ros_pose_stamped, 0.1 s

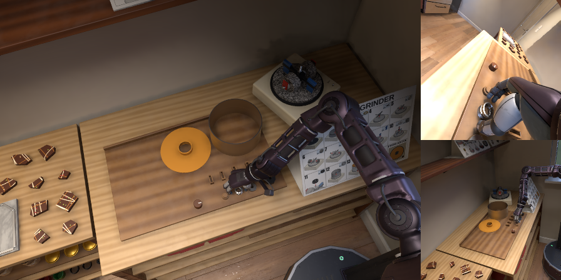R 369 -445 36, 0 0 -100, 99 -17 0, 43, tips 13 12 104, 20 67 105, 5 67 106, -8 34 56, -17 33 50. Base. Camera 477 -66 1156, -5 -47 -88, -97 22 -7
pose: {position: {x: 0.3685, y: -0.4452, z: 0.0362}, orientation: {x: -0.764, y: -0.646, z: 0.000, w: 0.002}}
gripper: {position: 0.0430}
thumb: {thumb_x: 0.0126, thumb_y: 0.0116, thumb_z: 0.1043}
index: {index_x: 0.0198, index_y: 0.0669, index_z: 0.1053}
middle: {middle_x: 0.0052, middle_y: 0.0674, middle_z: 0.1057}
ring: {ring_x: -0.0084, ring_y: 0.0339, ring_z: 0.0559}
little: {little_x: -0.0174, little_y: 0.0329, little_z: 0.0498}
base: {forward: 0.0000, left: 0.0000, turn_left: 0.000}

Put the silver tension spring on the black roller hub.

pose: {position: {x: 0.3680, y: -0.4454, z: 0.0356}, orientation: {x: -0.764, y: -0.645, z: 0.000, w: 0.002}}
gripper: {position: 0.0432}
thumb: {thumb_x: 0.0127, thumb_y: 0.0115, thumb_z: 0.1042}
index: {index_x: 0.0198, index_y: 0.0662, index_z: 0.1053}
ring: {ring_x: -0.0085, ring_y: 0.0339, ring_z: 0.0561}
little: {little_x: -0.0179, little_y: 0.0331, little_z: 0.0497}
base: {forward: 0.0000, left: -0.0001, turn_left: 0.000}
